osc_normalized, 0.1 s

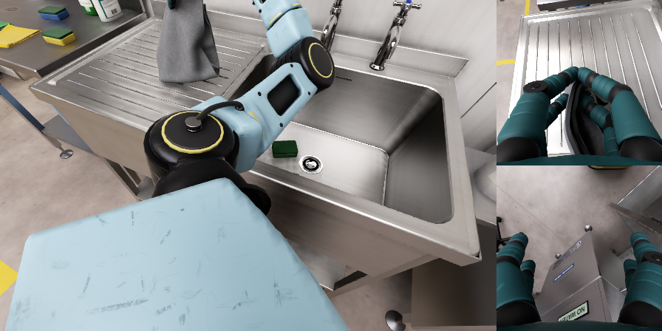R 418 -242 1033, 0 0 -100, 0 100 0, 112, tips 19 -66 131, 19 66 131, -19 66 131, -19 -66 131. L 129 741 1119, -52 53 -67, 76 64 -9, 0, tips 18 4 132, 19 -6 133, -19 -18 132, -19 4 132. Camera 78 70 1302, 20 56 -80, 94 -34 0

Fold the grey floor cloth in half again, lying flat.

[0.000, 0.000, 0.000, 0.000, 0.000, 0.000, -1.00, 0.000, 0.000, 0.000, 0.000, 0.000, 0.000, 0.000, 0.000, 0.000, 0.000, 0.000, 0.000, 0.000, 0.000, 0.000, 0.000, 0.000, 0.000, 0.99, 0.000, 0.000, 0.000, 0.000, 0.000, 0.000, 0.000, 0.000, 0.000, 0.000, 0.000, 0.000]
